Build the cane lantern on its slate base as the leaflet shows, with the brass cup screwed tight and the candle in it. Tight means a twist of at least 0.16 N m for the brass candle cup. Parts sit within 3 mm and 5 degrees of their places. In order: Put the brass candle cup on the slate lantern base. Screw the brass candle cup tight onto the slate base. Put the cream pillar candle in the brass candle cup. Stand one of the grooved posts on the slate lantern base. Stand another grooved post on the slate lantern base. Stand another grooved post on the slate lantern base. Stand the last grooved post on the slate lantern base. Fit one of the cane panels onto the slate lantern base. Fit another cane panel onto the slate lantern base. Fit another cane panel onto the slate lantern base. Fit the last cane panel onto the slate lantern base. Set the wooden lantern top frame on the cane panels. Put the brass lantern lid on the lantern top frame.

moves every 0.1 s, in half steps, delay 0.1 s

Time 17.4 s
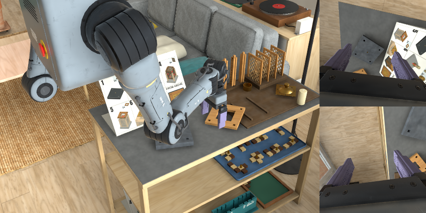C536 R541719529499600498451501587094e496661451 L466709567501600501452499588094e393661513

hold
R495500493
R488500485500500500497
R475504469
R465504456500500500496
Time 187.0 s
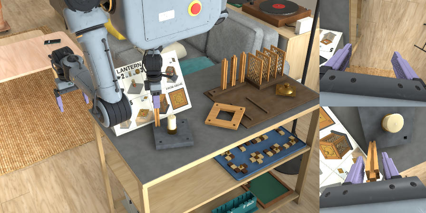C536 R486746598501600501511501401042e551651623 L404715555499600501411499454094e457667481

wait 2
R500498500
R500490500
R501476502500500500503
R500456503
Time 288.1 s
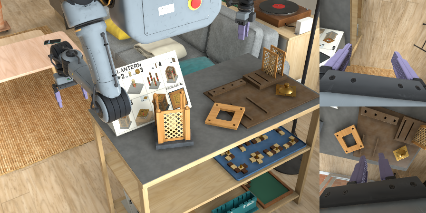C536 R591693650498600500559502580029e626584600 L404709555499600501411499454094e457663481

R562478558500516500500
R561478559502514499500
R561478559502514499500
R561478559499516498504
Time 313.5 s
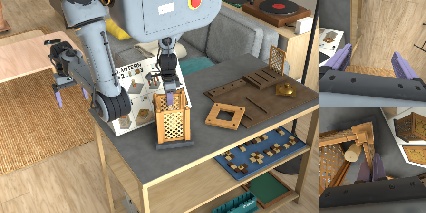C536 R501747598499600499489501599009e548631636 L404709555499600501411499454094e457662481

hold
hold
hold
hold
R500488500
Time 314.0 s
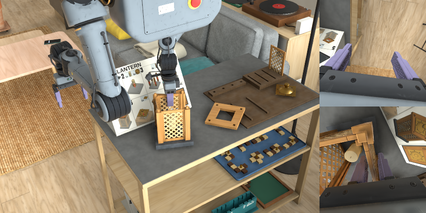C536 R501747598499600499489501599026e548631636 L404709555499600501411499454094e457662481

R502472499
R501454502
R501438502500500500504
R501424502
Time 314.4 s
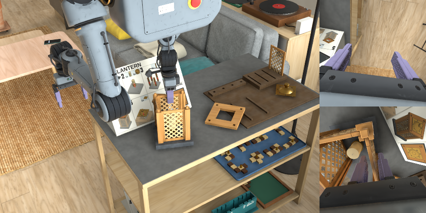C536 R501741598498600499489501599026e550628638 L404709555499600501411499454094e457662481

R508422504
R524440515499506498500
R545462526499512498504
R564480534500516500500
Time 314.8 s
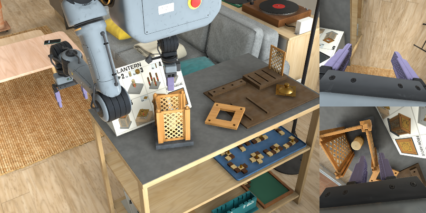C536 R503725600498600499491501600030e555620642 L404709555499600501411499454094e457662481

R575492538500520500500
R579496540499520498500
R579496540500520500500
R579496540500520500503e587460479
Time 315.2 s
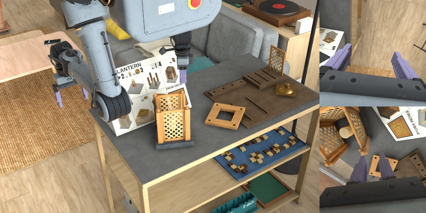C536 R519722608499600499505501600030e574613641 L404709555499600501411499454094e457662481

R579496540500520500500
R576496543500520500495
R577498542500520500500
R578496543500522500500
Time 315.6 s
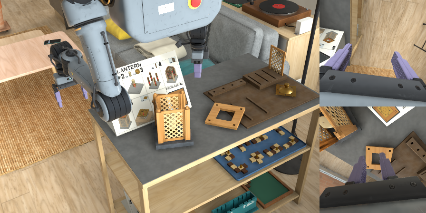C536 R536721617498600499521501598033e593605635 L404709555499600501411499454094e457662481

R580496542500522500505
R578496543500520500500
R577496542500520500500
R577498542500520500500
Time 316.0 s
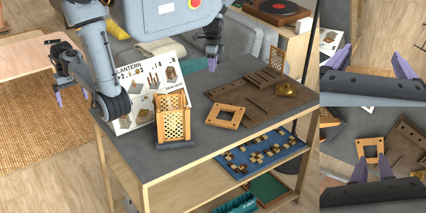C536 R554720626498600499536502593028e607598626 L404709555499600501411499454094e457662481

R579498540500520500500
R578496543502520499500
R578496543502520499500
R577496542500520500500
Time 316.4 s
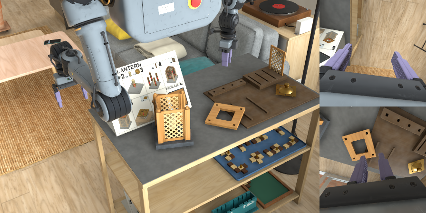C536 R571720636498600500551501586028e615593618 L404709555499600501411499454094e457662481

R579496540500520500504
R577496542500520500500
R577496542500520500500
R577496542500522500500
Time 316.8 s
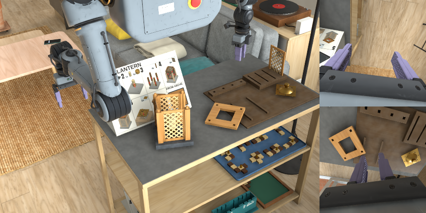C536 R589719645498600500563501577028e619590613 L404709555499600501411499454094e457662481

R577496542500522500497
R580498542499520498500
R580498542499520498500
R578496543502520499507
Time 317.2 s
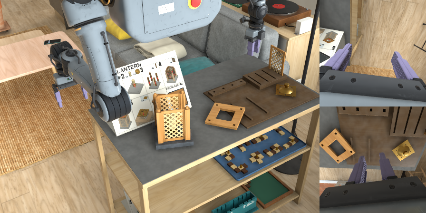C536 R606718655498600500575502566032e620590612 L404709555499600501411499454094e457662481

R577496542502520499515
R568496536500518500500
R555496529500514500500
R537498519502510499493
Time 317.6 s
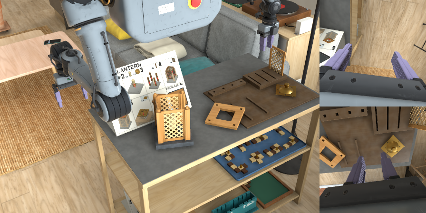C536 R623717664498600500584502554045e618592615 L404709555499600501411499454094e457662481

R524500512
R509500505500502500500
R501500502500500500504
R500500500500500500492
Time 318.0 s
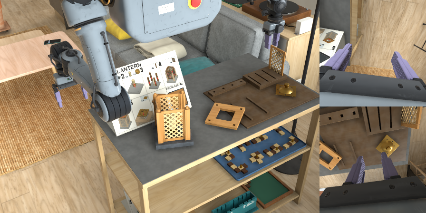C536 R629717667498600500587502550038e616593616 L404709555499600501411499454094e457662481

hold
R500500500500500500493
hold
hold
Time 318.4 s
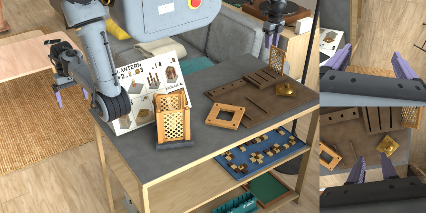C536 R629717667498600500587502550030e616593617 L404709555499600501411499454094e457662481

hold
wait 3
L500502500
R502498499500500500503
L500504500
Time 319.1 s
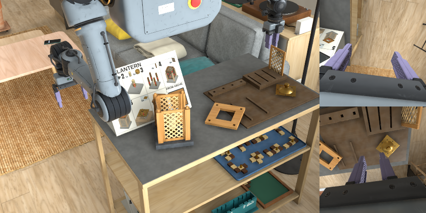C536 R629717667498600500587502550032e616593616 L404710555499600501411499454094e457662481

Re503504498 L500506500e500508500
R498500501 L500508500
R500500500500500500495e504506495 L500508500e500512500
L500510500
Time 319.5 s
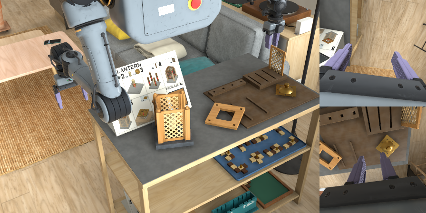C536 R629717667498600500587502550035e617594616 L404711555499600501411499454094e457663481

Re505508494 L500512500e500514500
Re507508492 L500514500e500518500
R500500500e507510492 L500516500e500518500
Re507510492 L500514500e499516498
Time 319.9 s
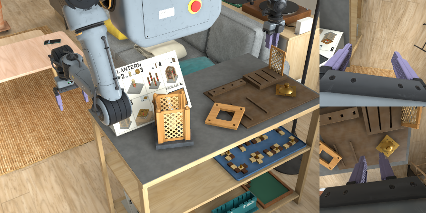C536 R629717667498600500587502550030e618595614 L404714555499600501411499454094e457666481

Re507510492 L500516500e499518498
Re507510492 L500518500e500520500
Re507512490 L500520500e500520500
Re507514490 L500522500e500522500
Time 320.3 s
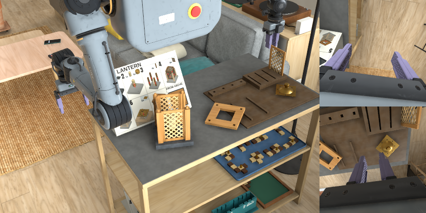C536 R629717667498600500587501550030e620597613 L404717555499600501411499454094e457670481

Re507514490 L500524500e500522500
Re507516490 L500524500e500524500
Re507516490 L500524500e500526500
Re509518488 L500526500e500526500
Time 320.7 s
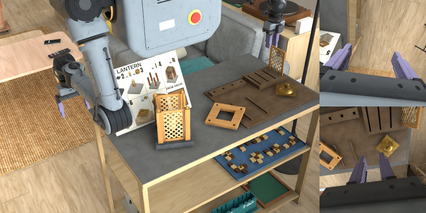C536 R629717667498600501587501550030e621600610 L404723555499600501411499454094e457675481

Re507520487 L500526500e500526500
Re507520487 L500526500e500528500
Re506520488 L500528500e500530500
Re506522488 L500530500e500530500
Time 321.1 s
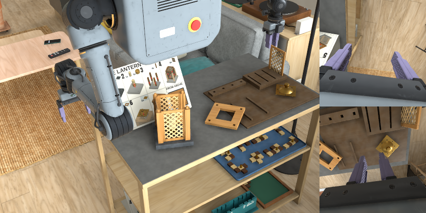C536 R629717667498600501587501550030e623605607 L404729555499600501411499454094e457681481

Re507524487 L500530500e500530500
Re506526488 L500530500e500532500
Re506526488 L500532500e500532500
Re506526488 L500532500e499532498
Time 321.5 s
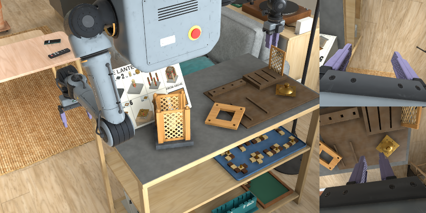C536 R629717667498600500587501550030e625610604 L404735555499600501411499454094e457688481

Re504526489 L500532500e499534498
Re504528489 L500534500e500534500
Re504530489 L500534500e500534500
Re504530489 L500534500e500534500
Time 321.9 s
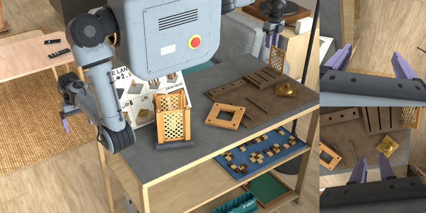C536 R629717667498600500587501550030e626616601 L404743555499600501411499454094e457695481

Re504530492 L500534500e500534500
Re504530492 L500534500e500534500
Re504532492 L500534500e500536500
Re502532493 L500534500e500536500
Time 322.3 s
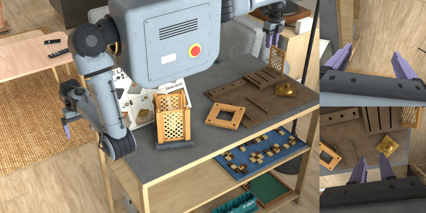C536 R629717667498600501587501550030e627622599 L404751555499600501411499454094e457703481

Re502530493 L500534500e500534500
Re502530496 L500536500e500534500
Re502532496 L500536500e500534500
Re502532496 L500534500e500536500
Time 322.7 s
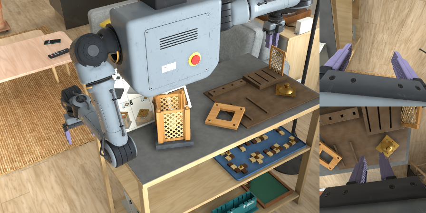C536 R629717667498600501587501550030e628629597 L404758555499600501411499454094e457711481

Re500528497 L500534500e500534500
Re500524497 L500532500e500534500
R502500499e499514498 L500532500e500534500
Re497506500 L500534500e500534500
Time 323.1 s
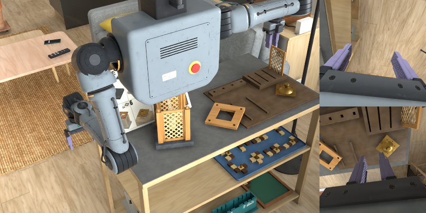C536 R629717667498600501587501550030e628635596 L404766555499600501411499454094e457719481

Re497504500 L500532500e500532500
R498500501e497504500 L500530500e500530500
Re496504501 L500530500e500530500
Re496504501 L500532500e500530500
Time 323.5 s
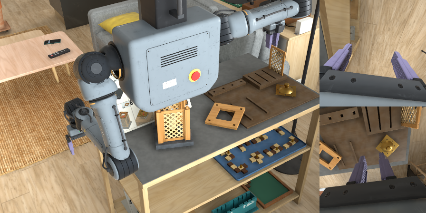C536 R629717667498600501587501550030e628637596 L404773555499600501411499454094e457726481

Re496504501 L500530500e500530500
Re494504499 L500528500e500528500
Re494504499 L500526500e500528500
Re494504499 L500526500e499526498
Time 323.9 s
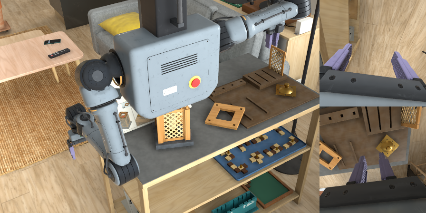C536 R629717667498600500587501550030e627637596 L404780555499600501411499454094e457732481

Re496506501 L500526500e500526500
Re494504499 L500526500e500524500
Re494504499 L500524500e500524500
Re496504501 L500522500e500522500
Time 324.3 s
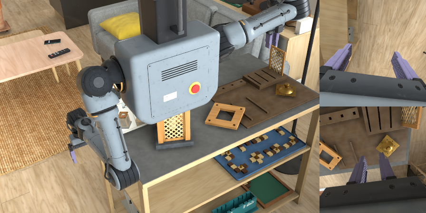C536 R629717667498600500587501550030e626638595 L404786555499600501411499454094e457738481

R500502500e496504501 L500520500e500520500
Re494504499 L500520500e500518500
Re496504501 L500520500e500518500
Re496504501 L500518500e500518500
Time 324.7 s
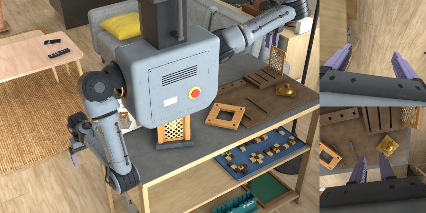C536 R629717667498600500587502550030e625639595 L404790555499600501411499454094e457743481

Re496504501 L500516500e500516500
L500514500
Re497502500 L500512500e500512500
L500512500
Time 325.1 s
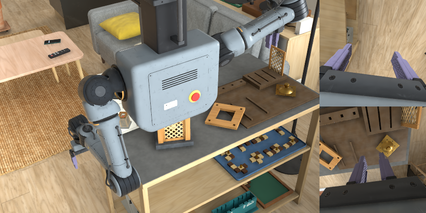C536 R629717667498600500587502550030e624640595 L404794555499600501411499454094e457746481

Re496504501 L500510500e500514500
L500508500
L500506500
R500500500e497500500 L500504500e500506500
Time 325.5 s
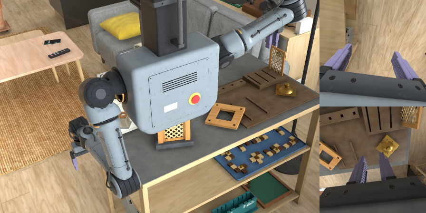C536 R629717667498600500587502550030e623640595 L404796555499600501411499454094e457749481

L500506500
hold
hold
hold
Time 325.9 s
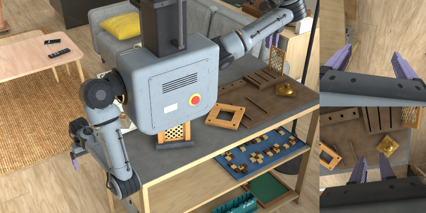C536 R629717667498600500587502550030e623640595 L404797555499600501411499454094e457749481

R507508502
R516516508e495498509
R525524513e489494519
R535530519e487496525
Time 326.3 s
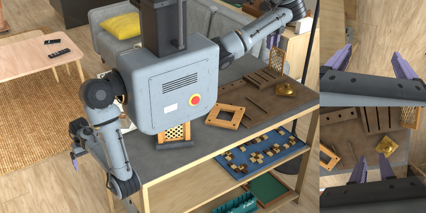C536 R631719668498600500587502550030e622640596 L404797555499600501411499454094e457750481

R540538522e486500534
R545544526e483506541
R548546526
R548546526
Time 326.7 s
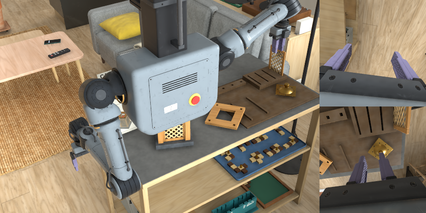C536 R640728673498600500587502550030e619640604 L404797555499600501411499454094e457749481

R547542525500502497500
R544542524
R543542523
R541540524e471524545
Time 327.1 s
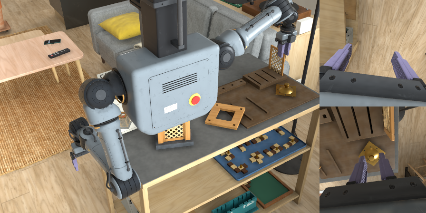C536 R650738679498600500587501549030e616649614 L404797555499600501411499454094e457749481

R540538522
R535532519
R528526516
R519518511
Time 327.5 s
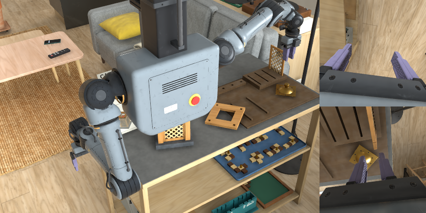C536 R659745683498600500587502549030e610656623 L404797555498600501411499454094e457750481

R510512507
hold
hold
hold
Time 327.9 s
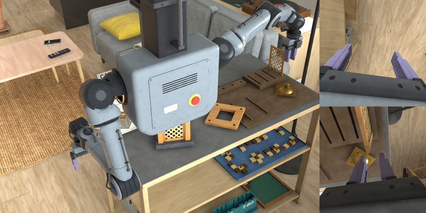C536 R660747684499600500587501549030e608660626 L404797555499600501411499454094e457750481

hold
R498500504501500502500
R496502511
R490504520504500502500
R485504527507500502500
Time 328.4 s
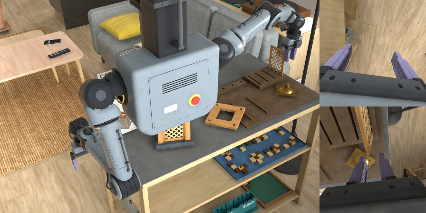C536 R660748685498600501587501549030e608660626 L404797555499600501411499454094e457750481

R483506531508500504500
R482508536508500504500
R482508539508500504500
R481506537508500504500e495504506
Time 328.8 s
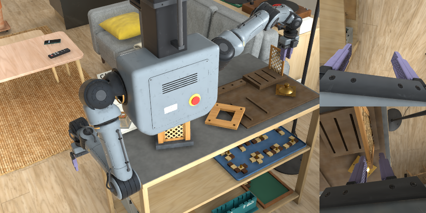C536 R656749692495600506587501549030e607662627 L404797555499600501411499454094e457750481

R481508537508500504500
R482508536509500505500
R486506531
R488504527
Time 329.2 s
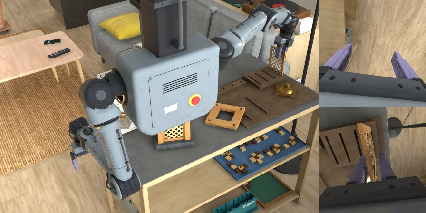C536 R652751700492599512587501549030e605664629 L404797555499600501411499454094e457750481

R490502520503500500500
R496500511
hold
hold
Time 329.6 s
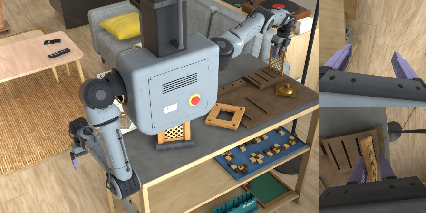C536 R650751704492599514587501549030e604666631 L404797555499600501411499454094e457750481

hold
R500502500500500500493
hold
hold
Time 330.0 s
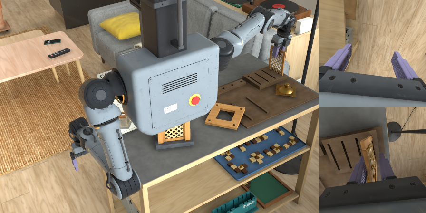C536 R650751705492599514587501549030e604666631 L404797555499600501411499454094e457750481

R498500501500500500504
R500500500500500500504
R500500500500500500504
hold
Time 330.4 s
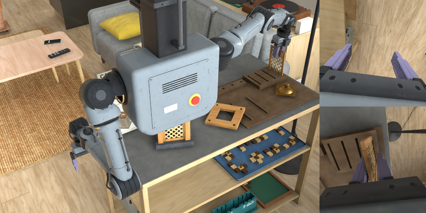C536 R650751705492599514587501549023e604666631 L404797555499600501411499454094e457750481

R500500500500500500504
R500500500500500500504
R500500500500500500504
hold
